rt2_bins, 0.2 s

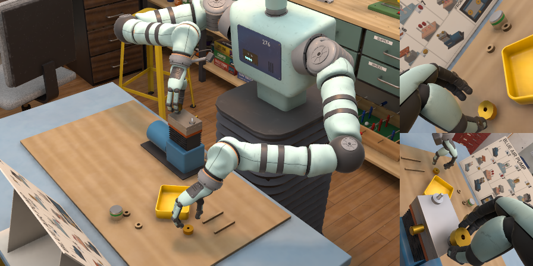R 399 -29 1005, -1 0 -100, 87 49 -1, 27, tips 13 20 105, 18 59 106, 4 59 105. L 573 244 861, 0 0 -100, -98 19 0, 38, tips 12 -14 105, 17 -65 106, 3 -65 105. Base. Camera 1162 1010 1767, -53 -65 -55, -78 63 1

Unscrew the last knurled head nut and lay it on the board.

0 128 129 128 128 129 39 227 127 130 128 128 126 128 128 126 128 128 128 128 128 128 128 135 128 128 128 128 128 128 128 128 128 128 128 128
